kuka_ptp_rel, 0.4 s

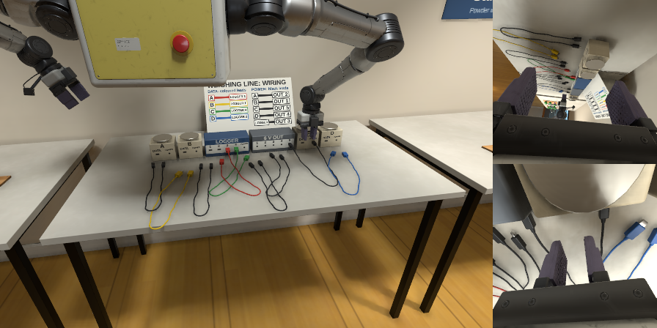R joints 62 70 -105 101 69 -52 27, 385 -439 825, 0 0 -100, 21 -98 0, 27. L joints 37 111 -75 139 105 -38 -66, 223 384 1029, 8 -46 -88, 99 17 0, 94. Torso joints 431. Base. Camera -706 -210 1270, 88 3 -47, 2 -100 -2

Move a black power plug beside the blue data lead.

R: PTP_REL {A1 0.40, A2 -1.76, A3 -3.36, A4 10.54, A5 -9.77, A6 -2.75, A7 12.56}
R: GRIP(23.7)
L: PTP_REL {A1 0.13, A2 0.21, A3 0.16, A4 0.14, A5 0.27, A6 -0.20, A7 -0.06}
SET_torso({t1 -1.9})
